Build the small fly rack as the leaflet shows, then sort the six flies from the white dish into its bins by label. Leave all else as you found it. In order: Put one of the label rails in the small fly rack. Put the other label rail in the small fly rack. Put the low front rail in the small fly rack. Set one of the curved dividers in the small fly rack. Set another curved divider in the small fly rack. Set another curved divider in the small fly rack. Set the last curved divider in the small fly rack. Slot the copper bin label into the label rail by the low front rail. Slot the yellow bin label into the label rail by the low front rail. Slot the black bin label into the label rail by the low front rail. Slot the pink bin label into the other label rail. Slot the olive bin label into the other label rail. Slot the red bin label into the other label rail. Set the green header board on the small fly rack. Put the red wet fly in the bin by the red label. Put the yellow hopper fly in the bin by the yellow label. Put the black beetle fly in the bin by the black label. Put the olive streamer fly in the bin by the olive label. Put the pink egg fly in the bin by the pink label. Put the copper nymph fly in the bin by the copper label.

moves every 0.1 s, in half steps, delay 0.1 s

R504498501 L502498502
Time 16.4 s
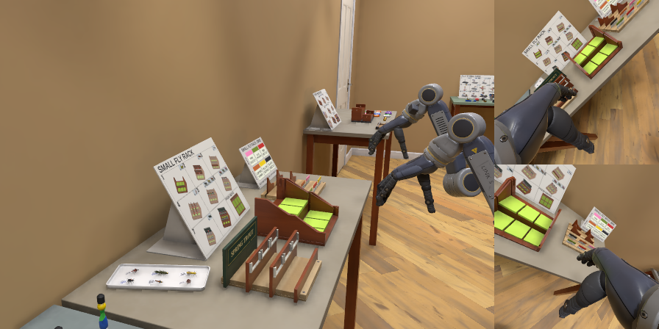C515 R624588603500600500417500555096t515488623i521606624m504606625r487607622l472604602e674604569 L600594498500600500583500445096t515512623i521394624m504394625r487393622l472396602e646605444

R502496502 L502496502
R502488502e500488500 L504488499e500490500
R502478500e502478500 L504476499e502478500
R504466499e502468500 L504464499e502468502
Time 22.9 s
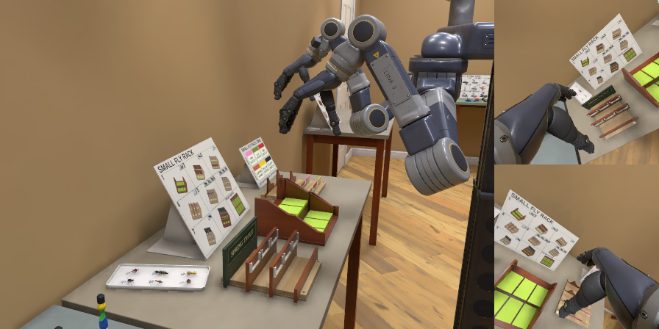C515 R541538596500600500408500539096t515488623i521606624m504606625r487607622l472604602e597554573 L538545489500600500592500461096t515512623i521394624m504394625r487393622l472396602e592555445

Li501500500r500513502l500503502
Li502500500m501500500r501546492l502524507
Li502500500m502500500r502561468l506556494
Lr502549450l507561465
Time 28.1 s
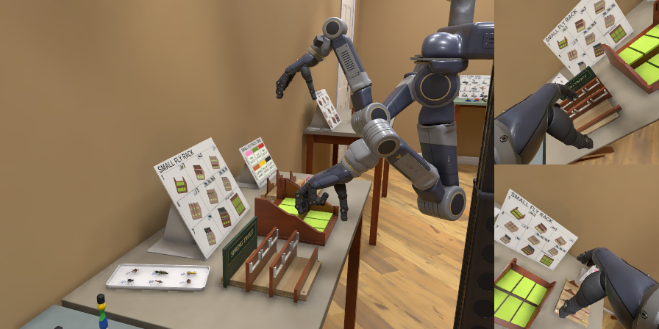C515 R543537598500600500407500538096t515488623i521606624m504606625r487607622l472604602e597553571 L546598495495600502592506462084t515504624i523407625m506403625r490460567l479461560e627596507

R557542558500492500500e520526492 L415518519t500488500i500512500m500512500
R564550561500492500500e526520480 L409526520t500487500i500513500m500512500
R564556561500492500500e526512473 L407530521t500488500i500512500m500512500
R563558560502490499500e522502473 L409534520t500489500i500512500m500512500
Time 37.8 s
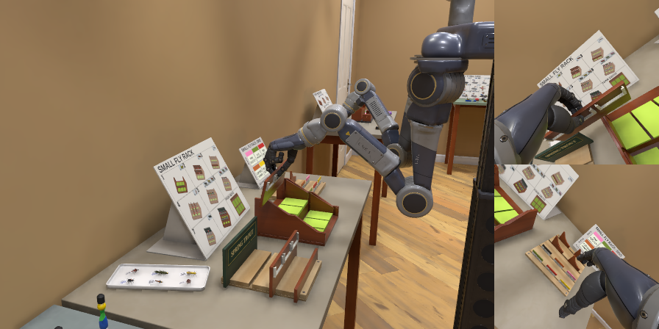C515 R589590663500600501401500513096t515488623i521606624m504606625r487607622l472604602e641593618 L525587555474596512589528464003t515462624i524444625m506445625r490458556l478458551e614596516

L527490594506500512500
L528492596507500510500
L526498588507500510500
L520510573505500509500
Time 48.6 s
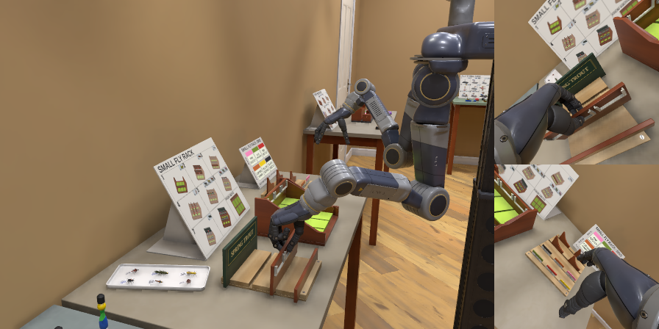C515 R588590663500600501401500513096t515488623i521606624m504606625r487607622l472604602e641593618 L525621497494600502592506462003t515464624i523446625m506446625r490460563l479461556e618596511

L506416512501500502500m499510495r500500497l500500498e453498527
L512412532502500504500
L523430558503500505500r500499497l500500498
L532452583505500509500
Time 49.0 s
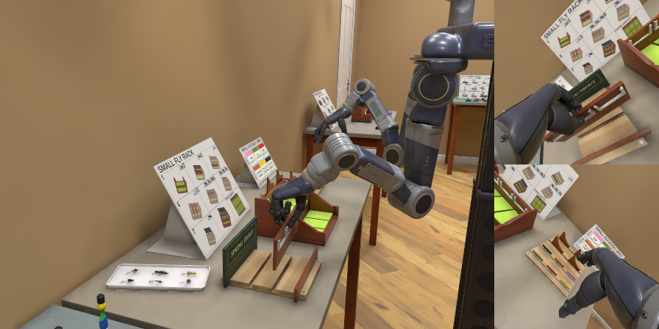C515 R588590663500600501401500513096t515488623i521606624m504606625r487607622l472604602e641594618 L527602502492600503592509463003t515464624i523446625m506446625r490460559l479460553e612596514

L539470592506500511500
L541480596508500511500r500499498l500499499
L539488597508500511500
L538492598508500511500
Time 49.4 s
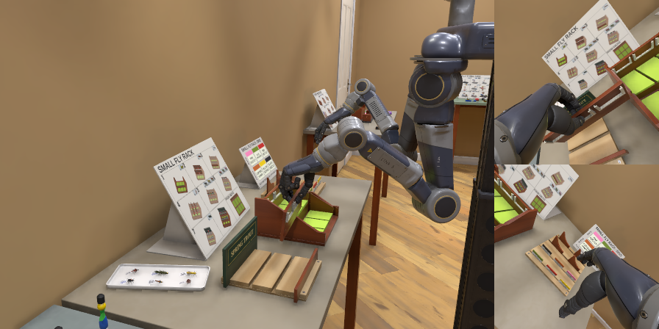C515 R589590663500600501401500513096t515488623i521606624m504606625r487607622l472604602e641594618 L533596520485599506592516463003t515464624i523446625m506446625r490459557l479459552e626596504

L538494602506500512500r499499499l500499499
L539494606506500512500
L540492603508500511500
L538492600508500511500
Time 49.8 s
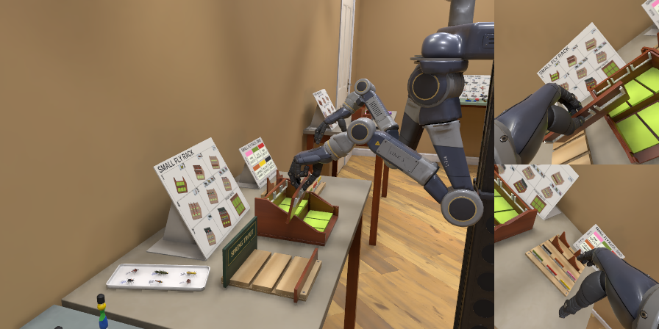C515 R588590663500600501401500513096t515488623i521606624m504606625r487607622l472604602e640594618 L542595546475596511589527464003t515464624i523446625m506446625r490458556l478458551e631593490

L538494598506500512500
L537498593506500512500
L532510583506500511500
L526522568506500508500
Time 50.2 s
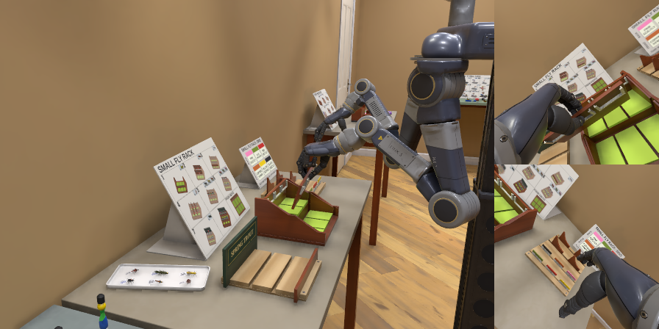C515 R588590663500600501401500513096t515488623i521606624m504606625r487607622l472604602e641594618 L549594565468593515587536466003t515464624i523446625m506446625r490458556l478458551e626594491

L517528536505500504500
L506528508
L501516497
L500504496
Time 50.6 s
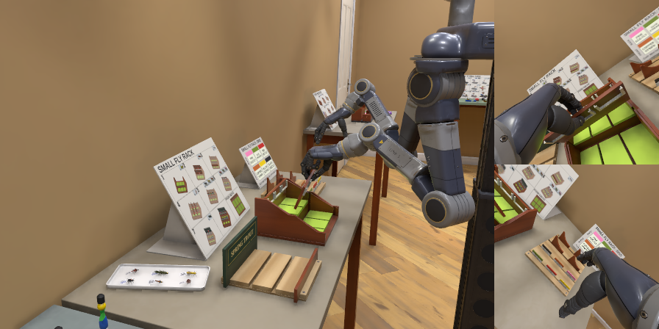C515 R589590663500600501401500513096t515488623i521606624m504606625r487607622l472604602e641594618 L553600575464592518585540467003t515464624i523446625m506446625r490458556l478458551e625594491

Lt500481493m500510495r500499500
hold
hold
hold
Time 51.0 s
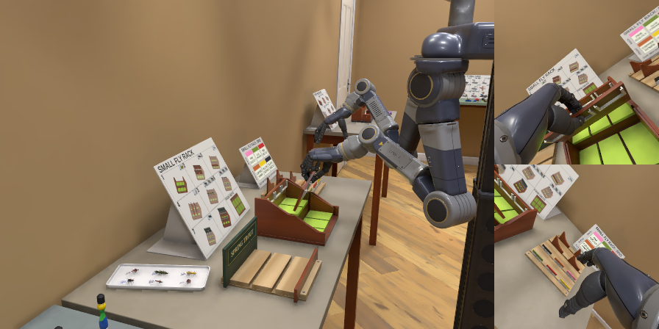C515 R588590663500600501401500513096t515488623i521606624m504606625r487607622l472604602e641594618 L552600575464592518585540467003t515464624i523446625m507446625r490457556l478458551e625594491

hold
L503498496
hold
Li499508497m498511494
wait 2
L499502498498500501500t502480492i497509496m499510495
L496508502496500502500
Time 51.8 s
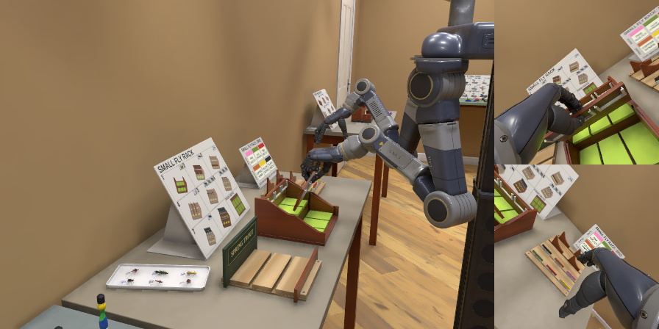C515 R588590663500600501401500513096t515488623i521606624m504606625r487607622l472604602e641594618 L553600575464592518585540467003t515464624i524446625m507446625r490457556l478458551e625594491

L495512503496502502500
L498514501
L503512496498498501500
L505508497
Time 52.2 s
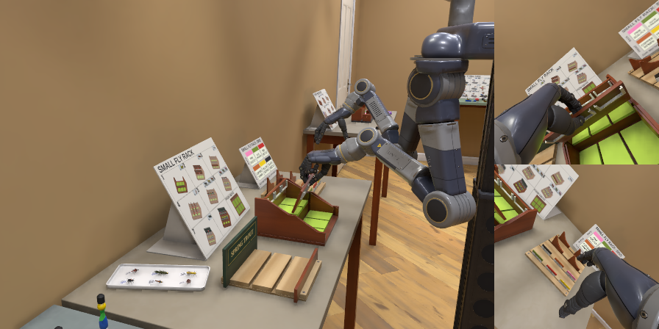C515 R588590663500600501401500513096t515488623i521606624m504606625r487607622l472604602e641594618 L551603575464592516585540465003t516464624i523446625m508446625r490457556l478458551e625594491

L505506497
L503504496
L500502496
L500502496
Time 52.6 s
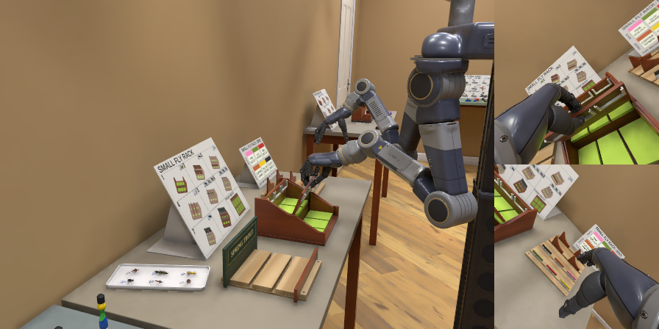C515 R589590663500600501401500513096t515488623i521606624m504606625r487607622l472604602e641594618 L552604575463592515585540465003t516464624i523446625m508446625r490457556l478458551e625594490

L501504497498500501500
L502506499496500502500
L502506499493500499500
L501502502494502497500
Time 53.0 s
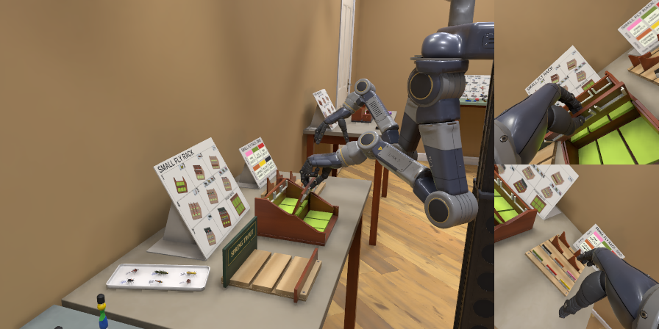C515 R589590663500600501401500513096t515488623i521606624m504606625r487607622l472604602e641594618 L552606575462592514585540465003t516464624i523446625m508446625r490457556l478458551e625594490

L496500505492504489500
L488498506489502479500
L481498507489500474500
L480502508489500474500
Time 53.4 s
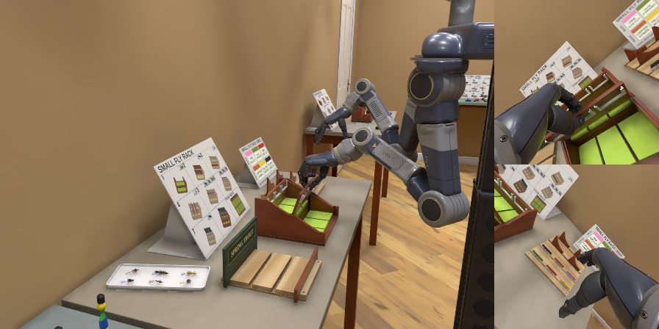C515 R589590663500600501401500513096t515488623i521606624m504606625r487607622l472604602e641594618 L550606576474596507588527461003t516464624i523446625m508446625r490457556l478458551e620596500

L486502507492498480500
hold
L501498497
hold
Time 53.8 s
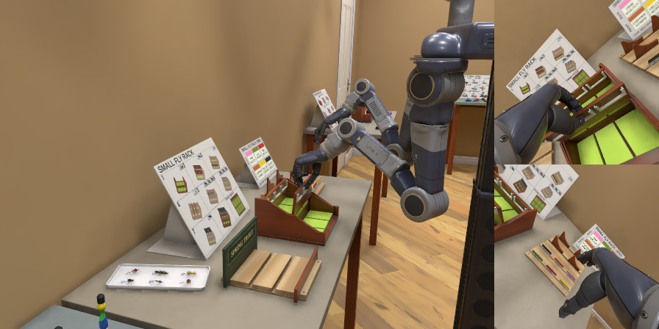C515 R588590663500600501401500513096t515488623i521606624m504606625r487607622l472604602e641594618 L548607577485599502591514460003t516464624i523446625m508446625r490457556l478458551e617597507

hold
L496508500498500492500
L492520502495500487500
L494534501494500489500
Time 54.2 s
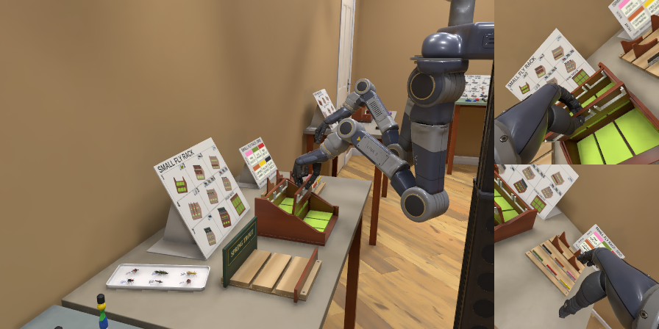C515 R589590663500600501401500513096t515488623i521606624m504606625r487607622l472604602e641594618 L547608577489599501591511460003t516464624i523446625m508446625r490457556l478458551e615597509

L496544500496502493500
L499548498
L503546496
L504536498
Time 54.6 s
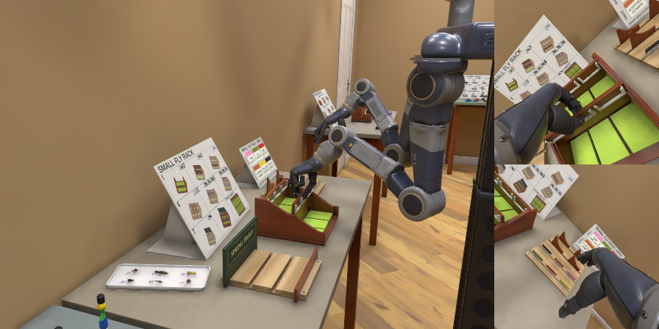C515 R588590663500600501401500513096t515488623i521606624m504606625r487607622l472604602e641594618 L546618578493600498591505459003t516464624i523446625m508446625r490457556l478458551e617597507

L502524499t501485495i499507497m498507496
Lt500495499i500503499m499503499
Lt500501500i500499500m500499500
L501498497t500502500i500498500m501498500
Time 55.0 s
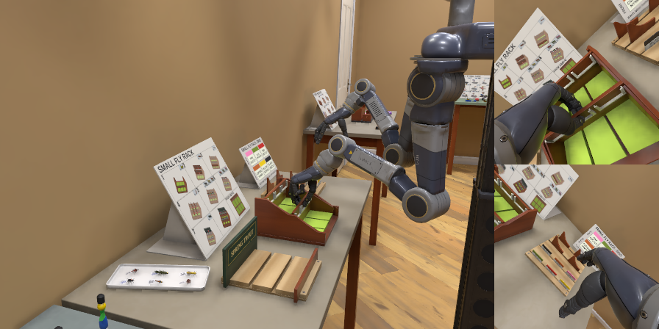C515 R589590663500600501401500513096t515488623i521606624m504606625r487607622l472604602e641594618 L546623578493600498591506459004t516464624i523445625m507446625r490457556l478458551e617597506

Lt500503500i500497500m501497500
Lt500504500i500496500m501496500
Lt500507500i500492500m499490500r500502503l500502503
Lt499504500m499492500r500501503l500501503
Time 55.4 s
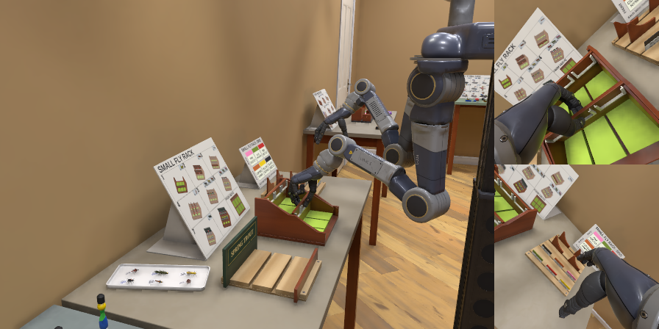C515 R588590663500600501401500513096t515488623i521606624m504606625r487607622l472604602e641594618 L546622577493600498591506459010t516467624i523442625m508442626r490457556l478458551e617597506

Lm498495500r500502506l501502506
Lr500501504l501501503
L501488497
L502474495r500500502l500500502
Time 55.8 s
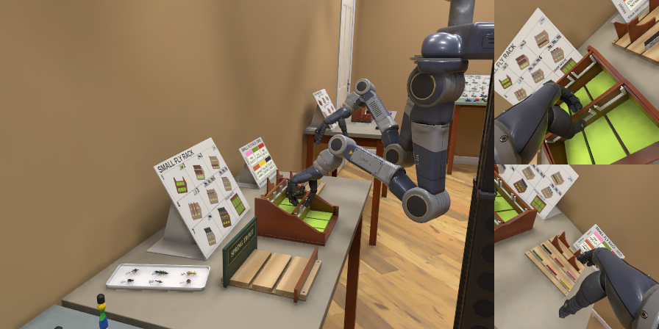C515 R589590663500600501401500513096t515488623i521606624m504606625r487607622l472604602e641594618 L546622577493600498591506459022t515472624i523435625m507435626r490459562l478460556e617597506

L502460486r500500502
L500454470r500500502
L495470439502498499500r500500502l501500502
L491492414r500500502
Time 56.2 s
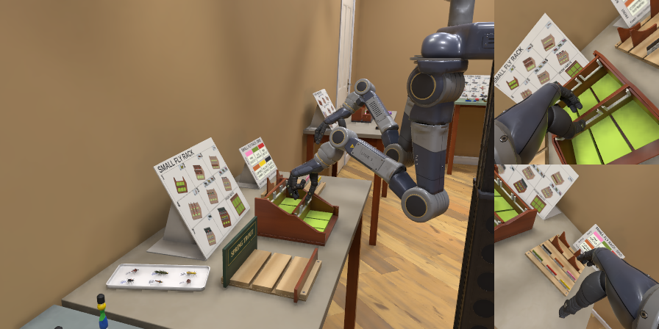C515 R588590663500600501401500513096t515488623i521606624m504606625r487607622l472604602e641594618 L546615574493600499591506459022t515471624i523435625m506435626r490459564l478460558e617597506

L491504401
L492508398
L493510400502500499500
L494508402503498501500
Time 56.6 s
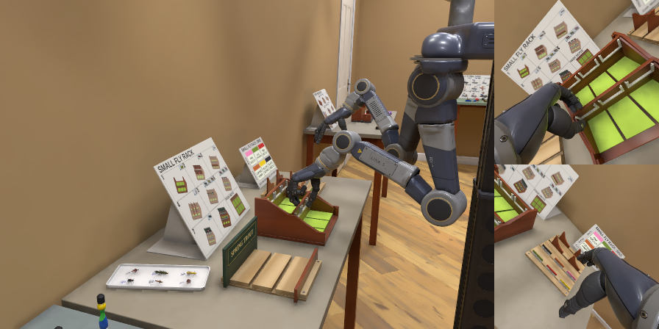C515 R589590663500600501401500513096t515488623i521606624m504606625r487607622l472604602e641594618 L544615554494600499592506460022t515471624i523435625m506435626r490459566l479461560e627595497

L492504403
L491502401
L491504401502500499500
L492508398e521492501
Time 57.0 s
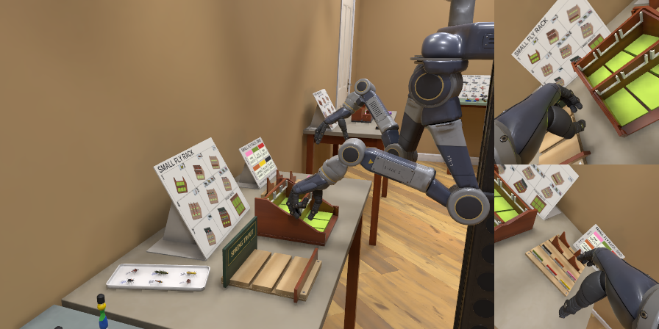C515 R589590663500600501401500513096t515488623i521606624m504606625r487607622l472604602e641594618 L542616532493600501592506461022t515471624i523435625m506435626r490459566l479460560e637592493

L494510397502498499500
L494512397
L493514400
L491516405
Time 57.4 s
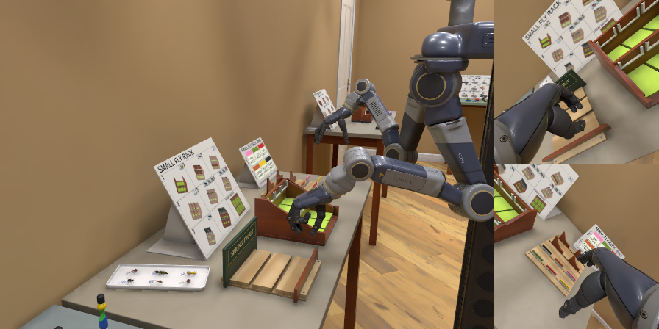C515 R588590663500600501401500513096t515488623i521606624m504606625r487607622l472604602e641593618 L540618507494600502592506462022t515471624i523435625m506435626r490459566l479460560e639592496

L493526422500500500500
L495536444
L499536469500498500500
L503528489
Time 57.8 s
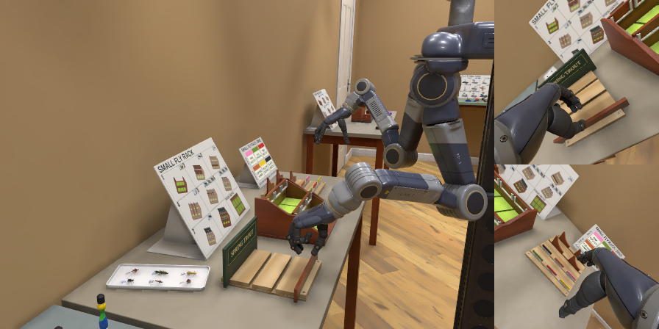C515 R588590663500600501401500513096t515488623i521606624m504606625r487607622l472604602e641593618 L538625492494600503592506462022t515471624i523435625m506435626r490459566l479460560e636593500

L504514498
L502504499
hold
hold
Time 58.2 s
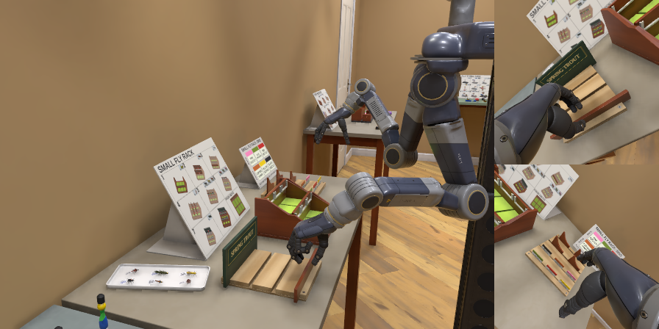C515 R589590663500600501401500513096t515488623i521606624m504606625r487607622l472604602e641593618 L539628491494600503593506463022t515471624i523435625m506435626r490459566l479460560e637593499

hold
hold
L501498502
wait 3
L502504499
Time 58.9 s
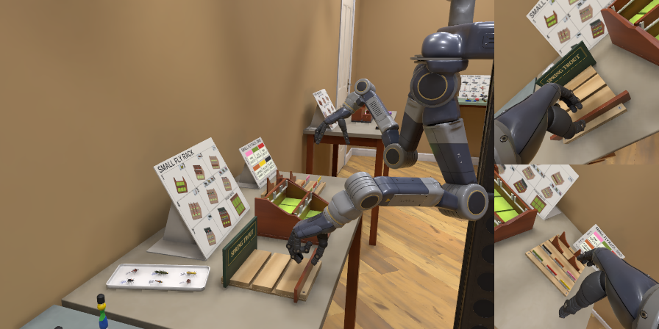C515 R588590663500600501401500513096t515488623i521606624m504606625r487607622l472604602e641593618 L538628492494600503593506463022t515471624i523435625m506435626r490459566l479460560e637593499

L504512498
L504522498501502502500
L502528499
L504524498
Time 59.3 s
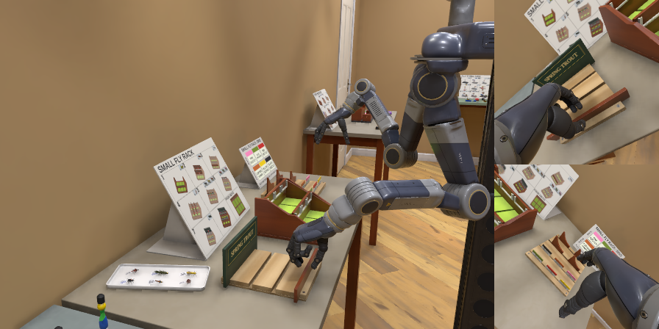C515 R588590663500600501401500513096t515488623i521606624m504606625r487607622l472604602e641593618 L539632492494600503592507462022t515471624i523435625m506435626r490459566l479460560e637593499

L504516498t500496500i501503500m500505500
L502508499t500495500i501504500m500506500
L503504501t500495500i500504500m500506499
Lt500496500i500504500m500506499
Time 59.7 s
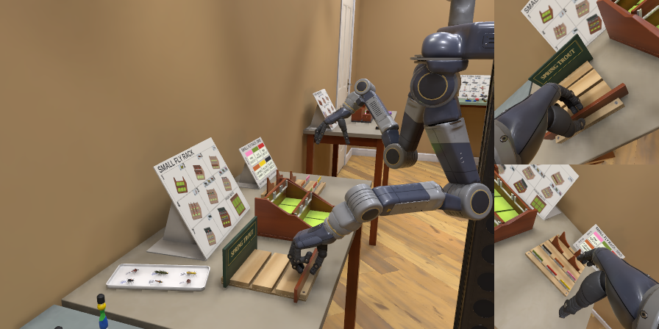C515 R588590663500600501401500513096t515488623i521606624m504606625r487607622l472604602e641593618 L539635492493600503592507462013t515467624i524439625m506440626r490459566l479460560e639592498

Lt500496500i500504500m500506500
Lt500496500i500505500
Lt500499500i500505500m499500500
Lt500501500i500505500m500499499
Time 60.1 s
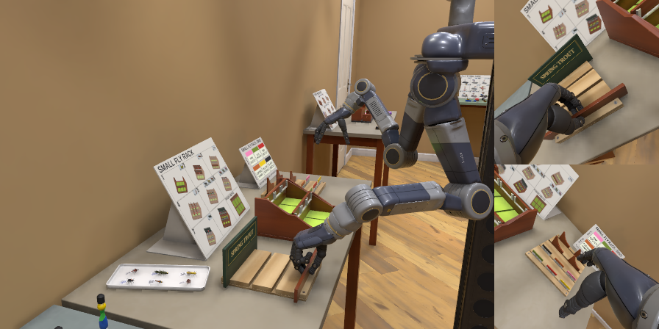C515 R588590663500600501401500513096t515488623i521606624m504606625r487607622l472604602e641593618 L539635492493600503592507462006t515465625i524444626m506444626r490459566l479460560e639592498

Lt500498499i500501500m500502499
Lt501489497i499503498m500506498r500500499l500500499
Lt502482494i498506497m499509497r500500497l500500497
Lt502478492i498509496m499510495
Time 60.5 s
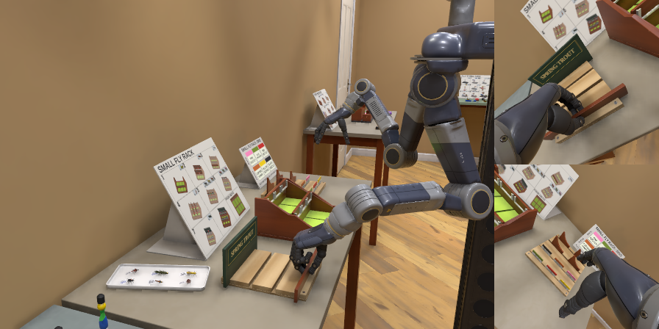C515 R588590663500600501401500513096t515488623i521606624m504606625r487607622l472604602e641593618 L539635492493600503592507462004t515463624i524445625m506445625r490459565l479460558e639592498

Lt502480492r500500497
Lm499511495r500500497l501499498
Ll501499498
Lr500500497l501499498
Lt502481493l500500498
L504500498r500499497l500500498e506496486
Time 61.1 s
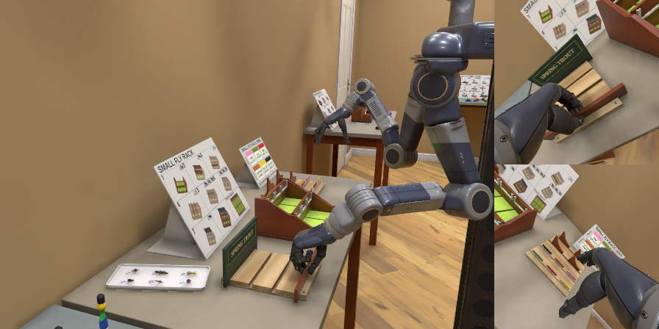C515 R588590663500600501401500513096t515488623i521606624m504606625r487607622l472604602e641593618 L539635492493600503592507462003t515463624i524445625m505445626r490459560l479459555e639592498

Le512492467
Lr500499498l500499498e513486452
Le512482446
L502500499e512480442
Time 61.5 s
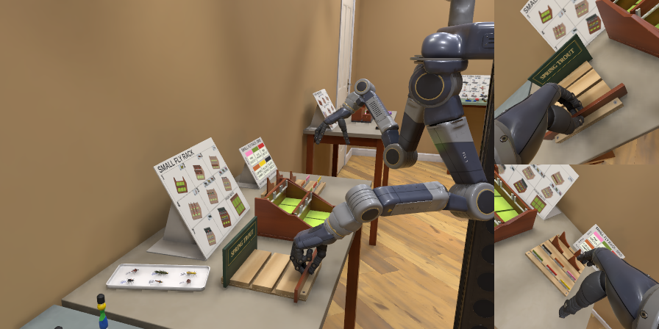C515 R588590663500600501401500513096t515488623i521606624m504606625r487607622l472604602e641594618 L539635492493600503592507462003t515463624i524445625m505445626r490458558l479459552e641590492

Lr500499499e509476439
Le508472437
Le502468436
Le500466435
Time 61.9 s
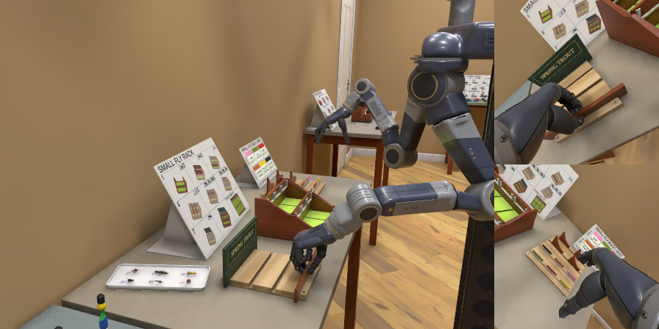C515 R588590663500600501401500513096t515488623i521606624m504606625r487607622l472604602e641593618 L539635492494600503592507462003t515463624i524445625m505445626r490458556l478459551e642583475

Le496464437
Le491462439
Le487458441
L502494499e489466454
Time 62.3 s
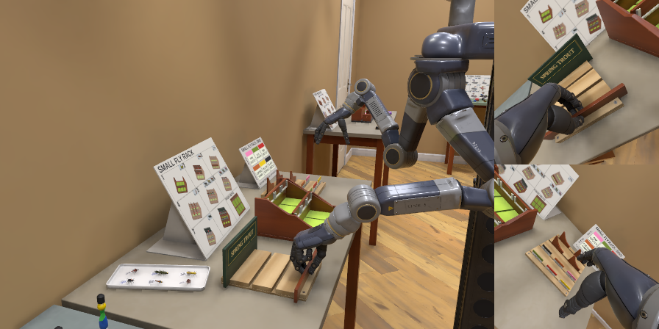C515 R588590663500600501401500513096t515488623i521606624m504606625r487607622l472604602e641593618 L539635491494600503592507462003t515463624i524445625m505445626r490458556l478459551e640575461

L502484499e497482477
L503466501e502490490
L503446501m500511494l500500499
L509438518502500504500
